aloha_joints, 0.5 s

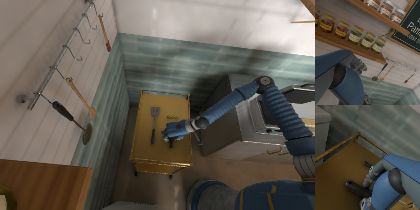R joints 110 76 44 113 49 38 -121, 616 -496 886, -1 0 -100, 100 1 -1, 38, tips 26 43 198, 42 106 200, 11 107 200, -19 64 106. L joints 145 44 87 91 116 62 -91, 591 72 1720, 10 -84 -53, -99 -15 5, 154, tips 26 17 196, 37 -167 199, 7 -168 200, -22 -169 194. Torso joints 334. Camera 786 -145 1974, -3 -50 -86, -99 -8 8
[2.539, 0.768, 1.525, 1.580, 2.025, 1.085, -1.580, 1.00, 0.026, 0.017, 0.196, 0.037, -0.167, 0.199, 0.007, -0.168, 0.200, -0.022, -0.169, 0.194, 1.926, 1.328, 0.773, 1.977, 0.861, 0.664, -2.120, 0.25, 0.026, 0.043, 0.198, 0.042, 0.106, 0.200, 0.011, 0.107, 0.200, -0.019, 0.064, 0.106, 0.334]

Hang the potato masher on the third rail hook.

[2.539, 0.768, 1.525, 1.581, 2.025, 1.085, -1.580, 1.00, 0.026, 0.017, 0.196, 0.037, -0.167, 0.199, 0.007, -0.168, 0.200, -0.022, -0.169, 0.194, 1.925, 1.331, 0.773, 1.980, 0.851, 0.664, -2.113, 0.12, 0.026, 0.053, 0.198, 0.042, 0.096, 0.200, 0.011, 0.095, 0.200, -0.019, 0.065, 0.106, 0.334]
